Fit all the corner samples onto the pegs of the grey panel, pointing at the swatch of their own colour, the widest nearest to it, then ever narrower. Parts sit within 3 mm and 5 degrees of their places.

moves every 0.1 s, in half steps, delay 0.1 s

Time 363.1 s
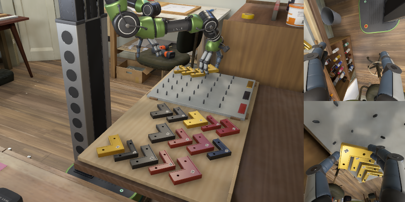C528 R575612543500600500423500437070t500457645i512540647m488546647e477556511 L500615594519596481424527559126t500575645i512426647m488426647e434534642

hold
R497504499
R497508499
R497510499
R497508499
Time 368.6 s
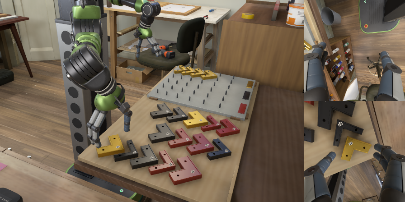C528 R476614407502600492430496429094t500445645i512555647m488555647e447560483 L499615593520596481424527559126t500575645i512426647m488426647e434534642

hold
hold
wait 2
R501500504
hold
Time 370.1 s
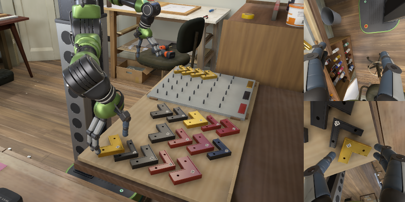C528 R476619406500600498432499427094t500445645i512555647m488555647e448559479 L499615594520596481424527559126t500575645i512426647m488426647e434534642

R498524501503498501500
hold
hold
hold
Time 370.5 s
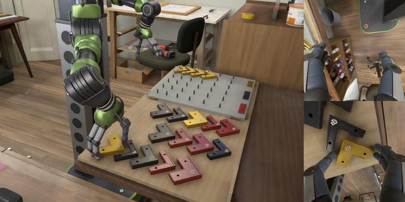C528 R476623406500600500433500426094t500445645i512555647m488555647e448558477 L499615594520596481424527559126t500575645i512426647m488426647e434534642

hold
R498502501t500509500i500492500m500492500
Rt500512500i500488500m500489500
Rt500506500m500490500
Rt500500501i500495500m500501500
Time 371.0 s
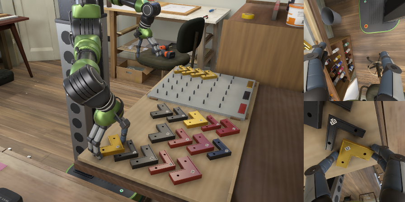C528 R476623406500600500433500426078t500452645i512547647m488548647e448558477 L499615594520596481424527559126t500575645i512426647m488426647e434534642

Rt500503500i500501500m500499500
Rt500508500i500499500m500497500
Rt500509500i500496500m500495500
Rm500494500
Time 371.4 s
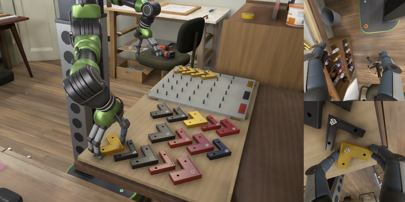C528 R475623406500600500433500426076t500454645i512545647m488549647e448558477 L499615594520596481424527559126t500575645i512426647m488426647e434534642

Ri500495500m500491500
Rt500506500
hold
R501496502
R499478503494502499500
R502456506489506498500
R514434522486510497500
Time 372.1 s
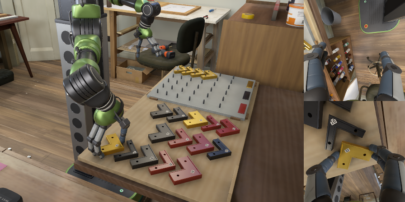C528 R476622406500600499433499426074t500455646i512543647m488548647e448559478 L499615594520596481424527559126t500575645i512426647m488426647e434534642

R532424541488512496500
R556442568496506498500
R574468588506500498500
R586490602513494501500
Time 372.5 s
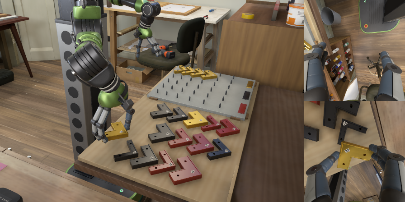C528 R480611411501600492429496430073t500455646i512543647m488548647e447561487 L499615594520596481424527559126t500575645i512426647m488426647e434534642

R591500606514492503500
R592502607
R590502608506498501500
R588502610503502501500
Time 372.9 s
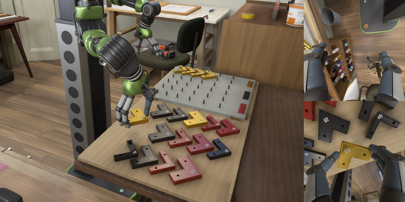C528 R495610429500600498431499427073t500455646i512543647m488548647e447562495 L499615594520596481424527559126t500575645i512426647m488426647e434534642

R588502610
R588502610
R590500608501502497500
R590500608501504497500
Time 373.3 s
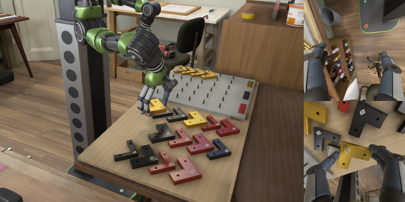C528 R510611447499600499431498428073t500455646i512543647m488548647e445562501 L499615594520596481424527559126t500575645i512426647m488426647e434534642

R590498608
R591500610
R590502608502502496500
R591504606
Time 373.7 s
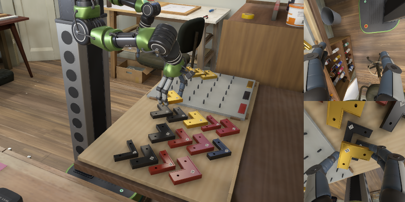C528 R526611465499600499430498429073t500455646i512542647m488548647e444562503 L499615594520596481424527559126t500575645i512426647m488426647e434534642

R589504604502504499500
R591504606
R592502607
R594502608501502497500
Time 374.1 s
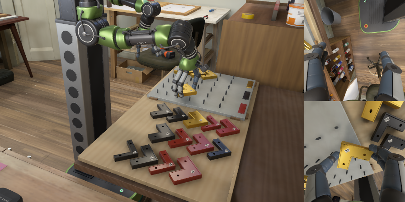C528 R541611483499600499428499430073t500455646i512542647m488548647e448562501 L499615594520596481424527559126t500575645i512426647m488426647e434534642

R593500606
R591498606501504497500
R591498606
R589498607
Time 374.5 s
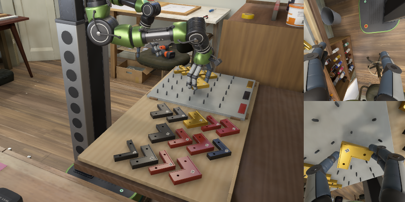C528 R557612501499600499428499431073t500455646i512542647m488548647e459561501 L499615594520596481424527559126t500575645i512426647m488426647e434534642

R587498608502502499500
R588496610502502499500
R589494607501504497500
R582496597
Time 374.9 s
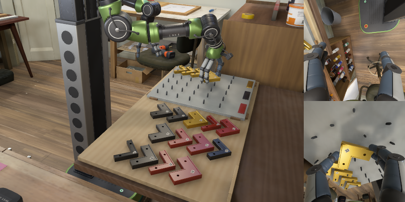C528 R572612520499600500426499432073t500455646i512542647m488548647e474557504 L500615594520596481424527559126t500575645i512426647m488426647e434534642

R571500583
R550506563
R533510543
R515508523
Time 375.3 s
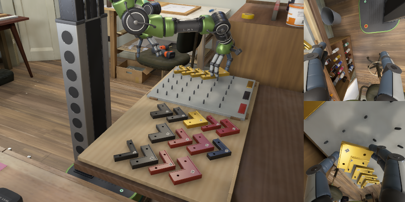C528 R586612535500600499426499433073t500455646i512542647m488548647e487551510 L500615594519596481424527559126t500575645i512426647m488426647e434534642

hold
R498500501
hold
hold
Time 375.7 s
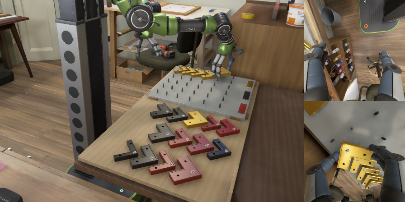C528 R588613538500600499426500433073t500455646i512542647m488548647e490550511 L500615594519596481424527559126t500575645i512426647m488426647e434534642

hold
hold
R496498498
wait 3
R499500498
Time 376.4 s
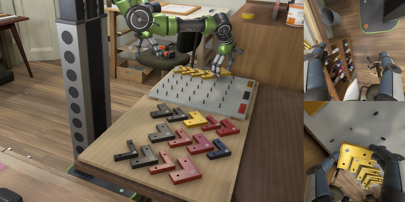C528 R588613537500600500426500433073t500455646i512542647m488548647e489550511 L500615594519596481424527559126t500575645i512426647m488426647e434534642

R500504500
R500510500
R498516501
R498520501
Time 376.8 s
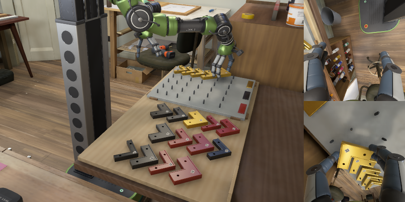C528 R588614538500600500426500433073t500455646i512542647m488548647e490550511 L500615594519596481424527559126t500575645i512426647m488426647e434534642

R497522499
R499522498
R499522498
hold
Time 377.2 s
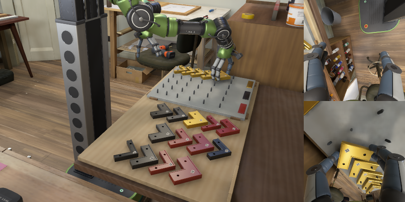C528 R588618538500600500426500433073t500455646i512542647m488548647e490549511 L500615594519596481424527559126t500575645i512426647m488426647e434534642

hold
R497500499
hold
hold
Rt500503500i500499500m500495500
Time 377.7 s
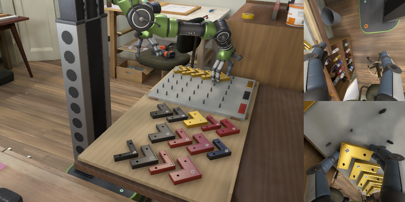C528 R588620538500600500426500433073t500455646i512542647m488548647e491549511 L500615594519596481424527559126t500575645i512426647m488426647e434534642

R497496499t500501500i500500501m500500501
R498492501t500498500i500502500m500502500
R498486501t500497500i500503500m500503500
R497478499t500496500i500504500m500503500
R495472492t500491500i500511500m500507500
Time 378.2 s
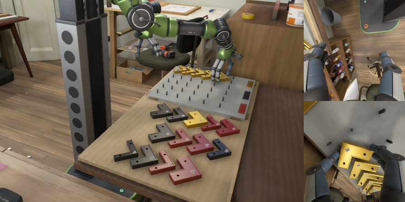C528 R588618538500600500426500433078t500453646i512545647m488551647e491549511 L500615594519596481424527559126t500575645i512426647m488426647e434534642

R481468467500498500500t500491500i500511500m500507500
R468468437i500508499m500503499
R454474408501496502500i500503499m500499499
R446484387
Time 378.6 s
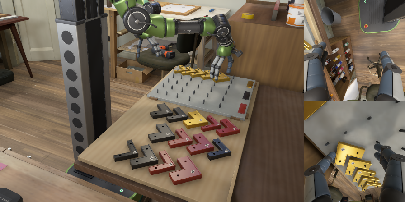C528 R585614532500600500426500433095t500444646i512555647m488557647e487551509 L500615594519596481424527559126t500575645i512426647m488426647e434534642

R441492376501496502500
R437494371500496500500
R437496371
R437498371498496501500m500501500
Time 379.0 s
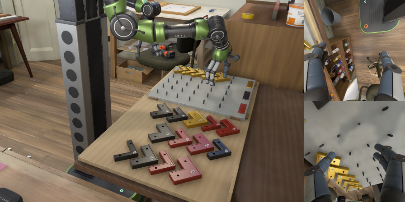C528 R575612511500600500428500431095t500443646i512556647m488555646e477556502 L500615594519596481424527559126t500575645i512426647m488426647e434534642

R439500373
R440500375498496501500
R441500376
R441500376500496500500
